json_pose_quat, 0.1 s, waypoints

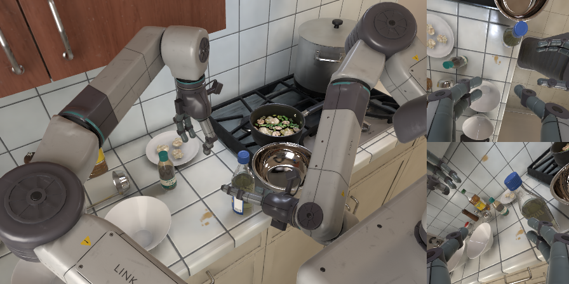R 384 34 1123, 92 19 -34, -8 -77 -63, 97, tips 0 -57 146, 12 56 147, -12 56 147. L 503 84 1226, 0 0 -100, -99 -12 0, 52, tips 0 35 145, 12 -34 147, -12 -34 147. Camera -12 345 1724, 65 -38 -66, -54 -84 -5
{"right": {"position": [0.384, 0.034, 1.123], "rotation": [0.261, -0.790, 0.217, -0.511], "gripper": 0.097, "thumb": [0.000, -0.057, 0.146], "index": [0.012, 0.056, 0.147], "middle": [-0.012, 0.056, 0.147]}, "left": {"position": [0.503, 0.084, 1.226], "rotation": [0.000, -0.749, 0.662, 0.001], "gripper": 0.052, "thumb": [0.000, 0.035, 0.145], "index": [0.012, -0.034, 0.147], "middle": [-0.012, -0.034, 0.147]}}

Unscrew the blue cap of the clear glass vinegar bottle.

{"right": {"position": [0.387, 0.049, 1.086], "rotation": [0.205, -0.784, 0.107, -0.576], "thumb": [0.000, -0.058, 0.146]}, "left": {"position": [0.491, 0.056, 1.212], "rotation": [-0.001, -0.697, 0.717, -0.002], "gripper": 0.053}}
